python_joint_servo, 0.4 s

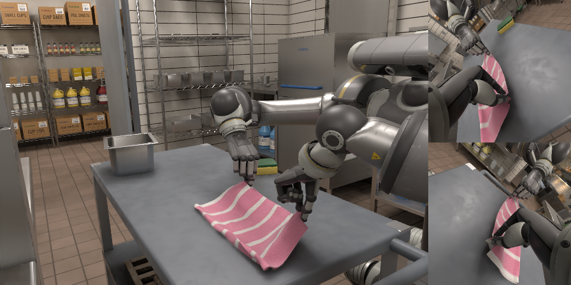R joints 120 61 -67 111 110 -73 -34, 646 -170 918, 0 0 -100, 13 99 0, 0, tips 12 31 106, 14 42 105, 5 38 53, -8 35 48, -18 34 43. L joints 122 37 -69 103 102 -73 -27, 663 22 918, 0 0 -100, 2 100 0, 0, tips 12 -31 105, 14 -42 105, 5 -37 55, -8 -33 50, -18 -33 45. Torso joints 79. Camera 1069 449 1201, -46 -85 -24, -87 48 -4
right.servo_j([2.091, 1.065, -1.167, 1.941, 1.917, -1.275, -0.597])
right.gripper.move(0.000)
right.move_thumb(0.012, 0.031, 0.106)
right.move_index(0.014, 0.042, 0.105)
right.move_middle(0.005, 0.038, 0.053)
right.move_ring(-0.008, 0.035, 0.048)
right.move_little(-0.018, 0.034, 0.043)
left.servo_j([2.130, 0.644, -1.209, 1.805, 1.788, -1.277, -0.467])
left.gripper.move(0.000)
left.move_thumb(0.012, -0.031, 0.105)
left.move_index(0.014, -0.042, 0.105)
left.move_middle(0.005, -0.037, 0.055)
left.move_ring(-0.008, -0.033, 0.050)
left.move_little(-0.018, -0.033, 0.045)
torso.move(0.079)

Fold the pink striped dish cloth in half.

right.servo_j([2.097, 1.063, -1.163, 1.938, 1.922, -1.283, -0.593])
right.move_thumb(0.015, 0.050, 0.099)
right.move_index(0.017, 0.027, 0.098)
right.move_ring(-0.009, 0.036, 0.046)
left.servo_j([2.136, 0.643, -1.204, 1.802, 1.794, -1.284, -0.465])
left.move_thumb(0.015, -0.050, 0.098)
left.move_index(0.017, -0.025, 0.097)
left.move_middle(0.005, -0.038, 0.053)
left.move_ring(-0.009, -0.035, 0.047)
left.move_little(-0.018, -0.034, 0.043)
